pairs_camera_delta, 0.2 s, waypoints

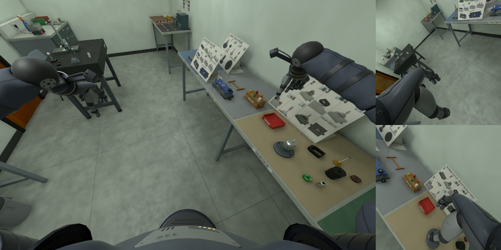R 443 -154 592, 0 64 77, 77 -49 41, 66, tips 15 6 125, 24 88 126, 6 88 126, -10 40 66, -21 39 59. L -360 -77 515, 0 64 77, 17 75 -64, 73, tips 15 -3 125, 24 -91 126, 6 -91 126, -10 -40 66, -21 -39 59. Base. Head 0 50. Camera 678, 0 -65 -76

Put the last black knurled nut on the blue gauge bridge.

R: position x=+0 y=-1 z=+2 rotation rx=-0.2 ry=+0.0 rz=+0.0 grip=-1 thumb thumb_x=+0 thumb_y=+0 thumb_z=+0 index index_x=+0 index_y=+0 index_z=+0 middle middle_x=+0 middle_y=+0 middle_z=+0 ring ring_x=+0 ring_y=+0 ring_z=-1 little little_x=+0 little_y=+0 little_z=-1 | L: position x=+0 y=-1 z=+2 rotation rx=-0.1 ry=+0.0 rz=+0.0 thumb thumb_x=+0 thumb_y=+0 thumb_z=+0 index index_x=+0 index_y=-1 index_z=+0 middle middle_x=+0 middle_y=-1 middle_z=+0 little little_x=+0 little_y=+0 little_z=+0 | base forward=+40 left=+0 turn_left=+0.1
